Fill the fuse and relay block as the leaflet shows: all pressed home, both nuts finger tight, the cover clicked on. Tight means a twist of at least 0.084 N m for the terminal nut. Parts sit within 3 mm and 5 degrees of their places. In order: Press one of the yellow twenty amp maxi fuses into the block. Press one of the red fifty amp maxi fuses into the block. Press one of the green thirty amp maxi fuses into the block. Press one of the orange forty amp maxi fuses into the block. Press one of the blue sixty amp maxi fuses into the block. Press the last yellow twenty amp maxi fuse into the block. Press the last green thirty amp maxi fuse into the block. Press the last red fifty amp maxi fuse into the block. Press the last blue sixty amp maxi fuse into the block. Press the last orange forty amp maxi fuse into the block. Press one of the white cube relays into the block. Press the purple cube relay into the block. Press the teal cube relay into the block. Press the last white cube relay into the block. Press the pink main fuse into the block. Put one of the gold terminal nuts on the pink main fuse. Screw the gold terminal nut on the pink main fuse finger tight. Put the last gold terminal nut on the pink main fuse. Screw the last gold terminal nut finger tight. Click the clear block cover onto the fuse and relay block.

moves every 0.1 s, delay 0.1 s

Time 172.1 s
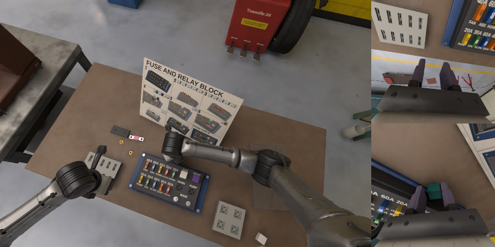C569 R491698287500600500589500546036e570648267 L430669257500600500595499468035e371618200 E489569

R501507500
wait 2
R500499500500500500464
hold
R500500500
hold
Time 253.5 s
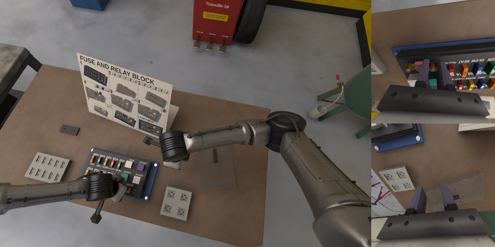C569 R490667281500600500522500598035e571624293 L434688254500600500404500529020e368597236 E489569

L500500500500439500500
L500500500500440500500
L500500500500440500500e498511485
L500500500500439500500
L500500500500439500500
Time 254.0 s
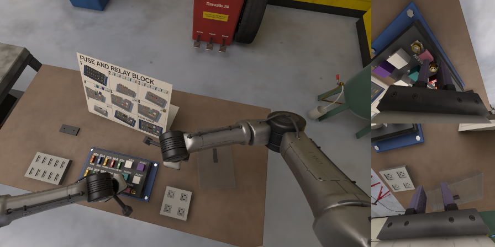C569 R490667281500600500522500598035e571624293 L434688254500600500430500428020e367604227 E489569

L500500499500440500500
L500500500500440500500
L500500500500439500500
L500500500500439500500e502509489
L500500500500440500500
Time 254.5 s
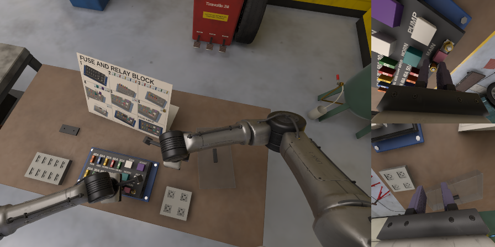C569 R490667281500600500522500598035e571624293 L434688254500600500532500405020e367609219 E489569

L500500501500440500500
L499500500500439500500
L500500500500439500500
L500500500500440500500
L500500500500440500500e504510489
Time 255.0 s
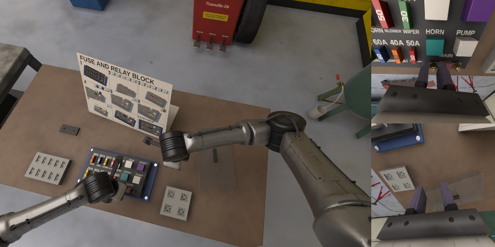C569 R490667281500600500522500598035e571624293 L434688254500600500599500484020e369615212 E489569

L500500500500440500500
L500500500500439500500
L500500500500439500500
L501500500500440500500e506510488
L500500500500444500480
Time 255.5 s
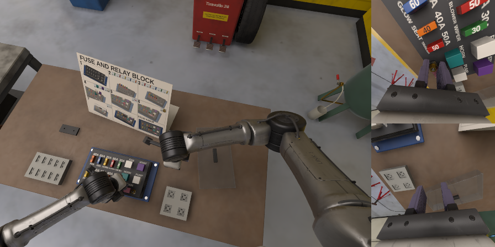C569 R490667281500600500522500598035e571624293 L433688254500600500568500573020e371620206 E489569

L500500500500463500500
hold
L500500500
hold
hold
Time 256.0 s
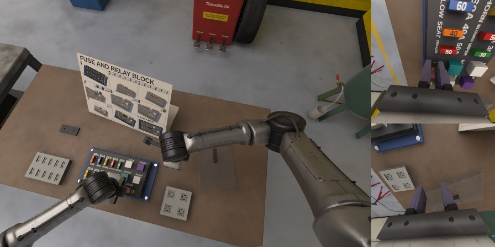C569 R490667281500600500522500598035e571624293 L434688254500600500531500595013e373623203 E489569

hold
hold
L500500501500524500500
L500500501501548500500
L500500500501560500500
L500500500500560500500e493487515
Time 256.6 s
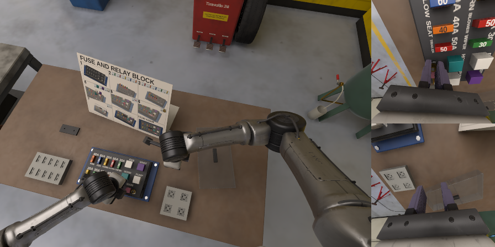C569 R490667281500600500522500598035e571624293 L434688254500600500568500573012e371620206 E489569

L500500500500561500500
L500500500500561500500
L500500500500560500500
L500500500500560500500
L499500500500561500500e496488515
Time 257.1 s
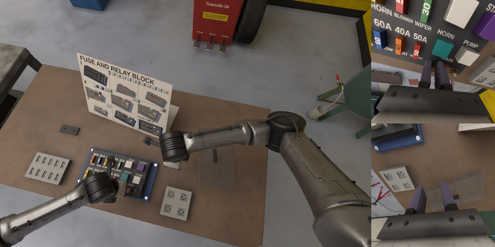C569 R490667281500600500522500598035e571624293 L434688254500600500599500484012e369615212 E489569

L499500500500561500500
L499500500500560500500
L499500500500560500500
L499500500500561500500e498488515
L499501500501561500500
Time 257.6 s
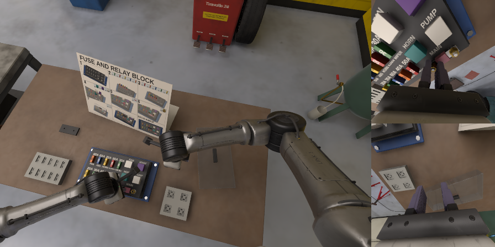C569 R490667281500600500522500598035e571624293 L434688254501600499520499402012e367608221 E489569

L499501500501560500500
L499501501501560500500
L499501501500561501500e501488518
L499501501501561501500
L499501501501560500500
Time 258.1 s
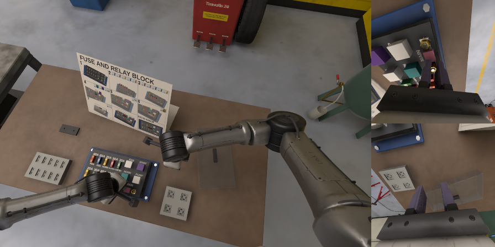C569 R490667281500600500522500598035e571624293 L434688254500600499422500437012e367602229 E489569

L499501501500560500500
L500501501500561500500
L500501501501561500500e505485523
L500501501501560500500
L500501501500556500514
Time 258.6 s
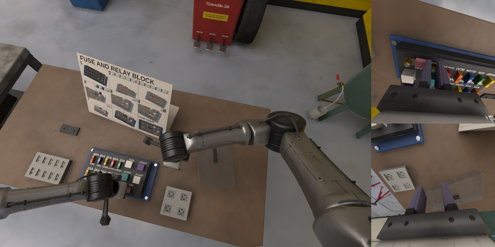C569 R490667281500600500522500598035e571624293 L434688254500600500404500529012e368597236 E489569

L500501501500537500508
hold
hold
hold
hold
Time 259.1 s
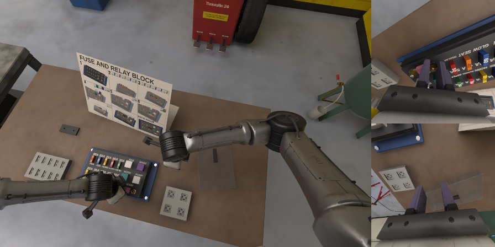C569 R490667281500600500522500598035e571624293 L433688254500600500433500575020e370592243 E489569

L501499500500496500500
L501499500500476500500
L500500500500454500500
L500501499500442500500
L500500500500439500500
